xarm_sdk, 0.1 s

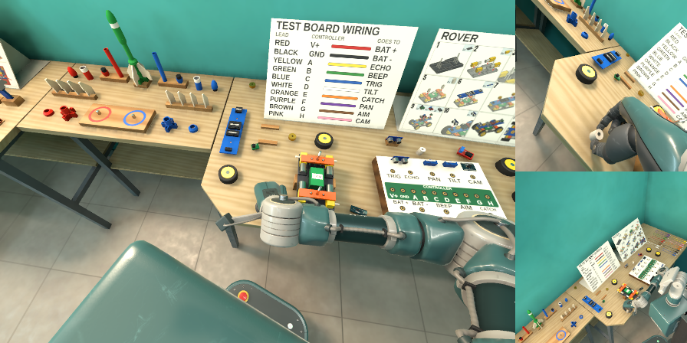R 325 130 781, 0 0 -100, 82 57 0, 7, tips 15 30 125, 15 62 126, 7 43 74, -10 40 66, -21 39 60. Base. Head 28 58. Camera 113 31 1354, 46 25 -85, 48 -88 0
arm.set_servo_cartesian([324.5, 129.9, 780.9, -179.8, 0.0, 124.9])
arm.set_gripper_position(66)
arm.move_thumb(15.3, 30.4, 124.8)
arm.move_index(15.4, 62.3, 125.9)
arm.move_middle(6.6, 43.4, 73.8)
arm.move_ring(-9.8, 40.0, 66.1)
arm.move_little(-21.5, 39.5, 59.6)
base.move(0.0, 0.0, 0.0)
head.move(28.4, 58.3)

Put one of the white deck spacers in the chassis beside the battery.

arm.set_gripper_position(0)
arm.move_thumb(15.3, 35.4, 124.8)
arm.move_index(16.4, 55.3, 125.9)
arm.move_middle(6.6, 43.5, 73.5)
arm.move_ring(-9.8, 40.0, 65.5)
arm.move_little(-21.3, 39.5, 59.7)
base.move(-0.1, 0.0, 0.0)
